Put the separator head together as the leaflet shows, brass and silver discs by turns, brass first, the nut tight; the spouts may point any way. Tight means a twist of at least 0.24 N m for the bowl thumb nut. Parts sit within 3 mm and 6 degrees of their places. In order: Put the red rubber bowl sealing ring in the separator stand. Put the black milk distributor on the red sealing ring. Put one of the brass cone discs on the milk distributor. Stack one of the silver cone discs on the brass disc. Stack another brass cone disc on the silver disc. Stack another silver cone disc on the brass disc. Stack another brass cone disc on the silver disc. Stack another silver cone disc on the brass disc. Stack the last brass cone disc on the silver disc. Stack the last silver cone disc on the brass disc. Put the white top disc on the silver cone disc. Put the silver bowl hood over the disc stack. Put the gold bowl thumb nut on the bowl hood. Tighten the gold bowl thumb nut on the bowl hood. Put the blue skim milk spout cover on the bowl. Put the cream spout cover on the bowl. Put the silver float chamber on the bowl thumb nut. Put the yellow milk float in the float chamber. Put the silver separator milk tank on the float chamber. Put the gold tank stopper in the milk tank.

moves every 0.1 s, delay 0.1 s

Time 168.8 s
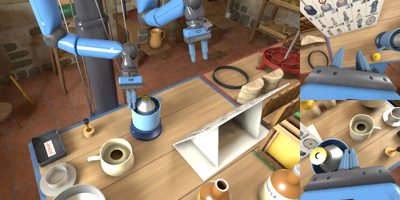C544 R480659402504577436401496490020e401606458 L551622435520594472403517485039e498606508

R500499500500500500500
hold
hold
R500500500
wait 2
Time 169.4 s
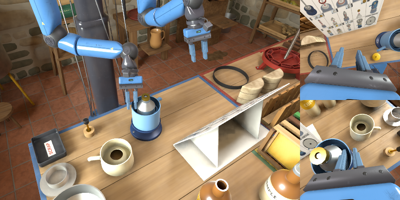C544 R480659401504577436401496490020e401606458 L551622435520594472403517485039e498606508

R500488500 L508500507500497500500
R500478499500500500505 L517500516500493500500
R499480496500501498500 L525499524500489500500
R499487492500503496500 L530499528500488500500
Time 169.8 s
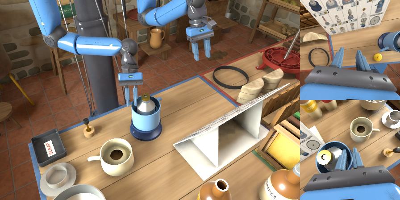C544 R480652401504577436401497490020e400606458 L557622442523594474404517476039e498606509

R498497483499506493500 L527500525500489500500
R498505473500509491500 L522500519500491500500
R497511464501512490500 L515500513501494499500
R498514458503513490500 L508500507501496499500
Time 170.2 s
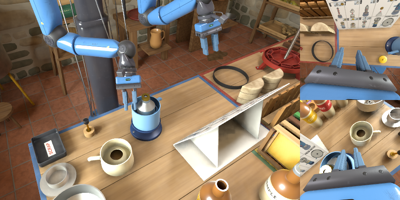C544 R479655387505577436401512506025e402606458 L567622451526594478409517463039e499606509

R498516456505513492500 L503500503
R498516454506513495500
R498517454508512499500
R499517455509511501500
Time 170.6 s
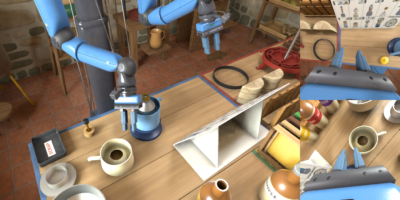C544 R478661369500582443404516524025e414605449 L568622452527594478409517462039e499606509

R500517463508509502500
R499516472506506503500
R499513484504503502500 L500500500
R500509494
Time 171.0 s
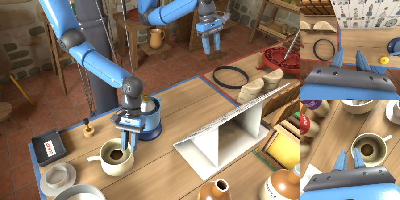C544 R478669356491587452407510535025e425600437 L568622451527594478409517462039e499606509

R500504500
hold
hold
hold
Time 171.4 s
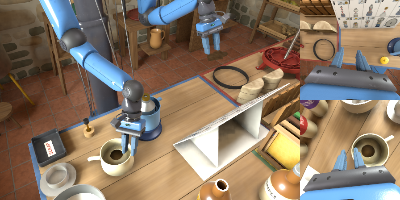C544 R478670356491587452407510535025e426600436 L568622452527594478409517462039e499606509

hold
R500512500500501501500
R500523501
R500522501
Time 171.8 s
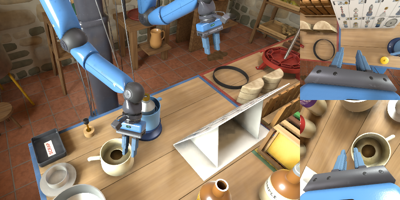C544 R478675356490587452407509536025e428599435 L568622451527594478409517462039e499606509

R499517500500500500475
R500510500
R500504500
hold
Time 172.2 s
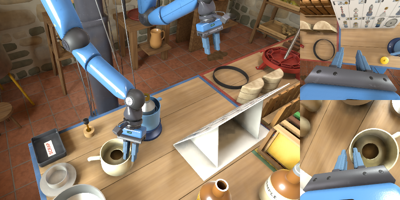C544 R478680356490587452407509536008e429598433 L568622451527594478409517462039e499606509

R500500500
hold
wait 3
R500488501
R500474502
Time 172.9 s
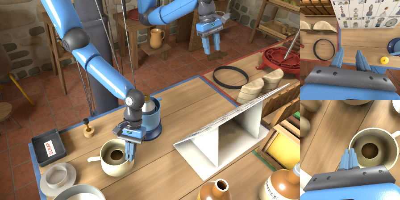C544 R478680356490587452407509536004e428599434 L568622451527594478409517462039e499606509

R504462506
R508455511500499500500
R511453516
R513454519
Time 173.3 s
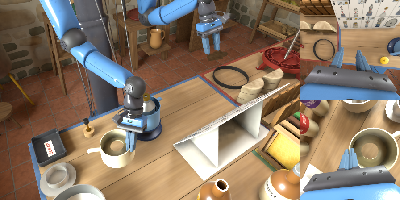C544 R481662360491587452407510535004e425601439 L568622451527594478409517462039e499606509

R515454519
R515454519500499501500
R515454519
R516456521
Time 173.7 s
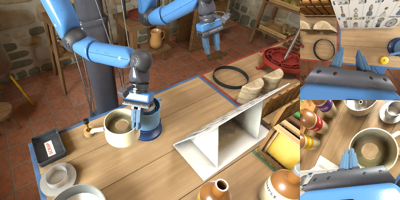C544 R487642368491587452406510534004e427601441 L568622451527594478409517462039e499606509

R520462526500500500500
R524470532
R527483537500499500500
R529494539
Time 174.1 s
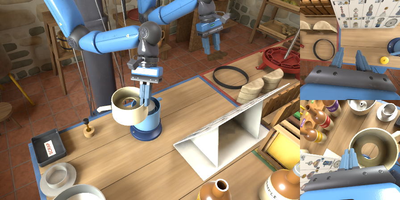C544 R498626383492587452406510533004e433599444 L568622451527594478409517462039e499606509

R526500535
R521501529
R514501520
R508501512
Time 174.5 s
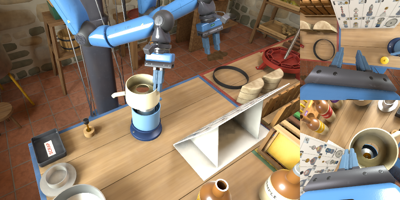C544 R507627396492587451406510533004e438598447 L568622451527594478409517462039e499606509

R504500507
R502500503
hold
hold
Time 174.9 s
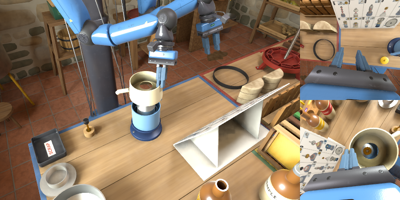C544 R508627398492587452406510533004e439597447 L568622451527594478409517462039e499606509

hold
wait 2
R499512501
R499524502
R499528502
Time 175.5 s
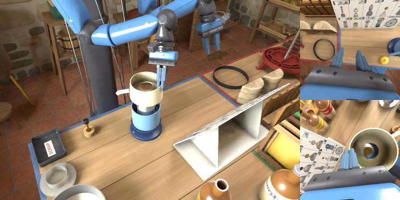C544 R508633399492587452406510533004e437598448 L568622451527594478409517462039e499606509

R500527501
R500521501
R499513501
R499509500
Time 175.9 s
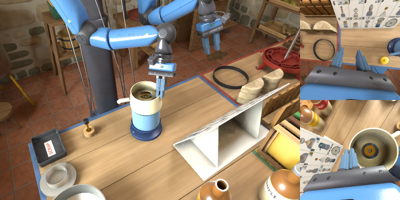C544 R508642399492587452406510533004e436599448 L568622451527594478409517462039e499606509

R500508500
R500505500
R500502500
R500501500
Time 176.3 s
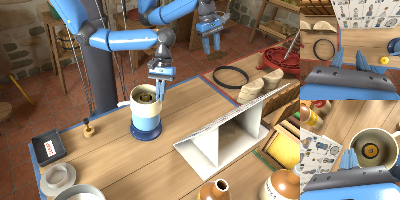C544 R508645399492587452406510533004e436599448 L568622451527594478409517462039e499606509

hold
hold
R500500500500500500515
hold
hold
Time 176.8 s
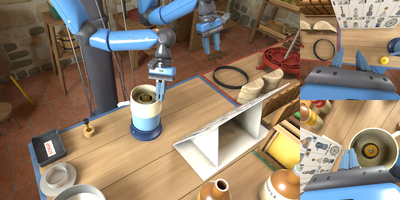C544 R508645399492587452406510533011e436599448 L568622451527594478409517462039e499606509

hold
hold
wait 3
R500487500
R498474500500500500540
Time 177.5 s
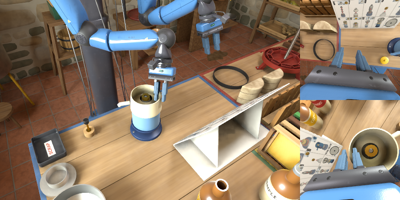C544 R508643399492587452406510533019e436599448 L568622451527594478409517462039e499606509

R493475497500499500540
R485482492499499501540
R472490484498500502540
R461498478498500503540
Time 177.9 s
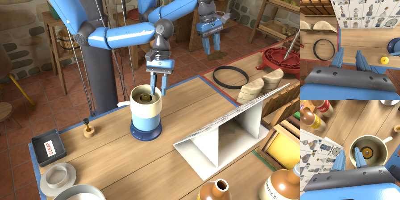C544 R501634395492586450406509532052e432600448 L568622452527594478409517462039e499606509

R455504475498499503540
R453508474497499502535
R453512474497499502500
R454514474497499503500
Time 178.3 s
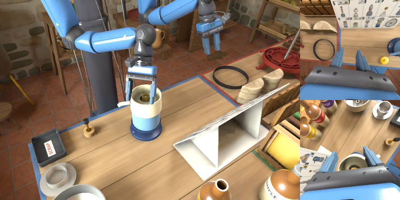C544 R481638383490584447405507530094e417604450 L568622451527594478409517462039e499606509

R456516474
R457519475498500502500
R457521475497500502500
R457522475497499502500
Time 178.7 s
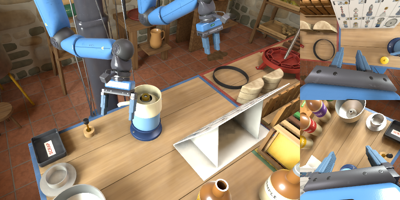C544 R461646371487582445405505529094e407606454 L568622451527594478409517462039e499606509

R457522475498499502500
R457522475498499502500
R458522475498499502500
R458522475498499502500
